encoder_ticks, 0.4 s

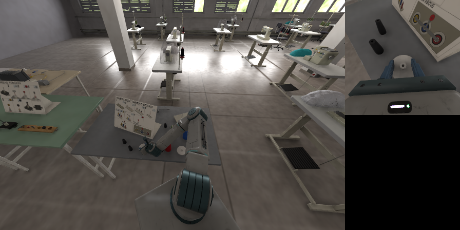R joints 42 89 46 124 0 -53 109, 551 100 23, 71 28 -64, 36 -93 0, 46. Torso joints 612. Base. Head -27 44. Camera -3 113 867, 64 -33 -70, -46 -89 0
2531,3057,2576,3464,2047,1442,3285,46,612,0,0,2048,1740,2550

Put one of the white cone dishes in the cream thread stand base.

2531,3057,2576,3463,2047,1443,3284,0,612,0,0,2048,1740,2550
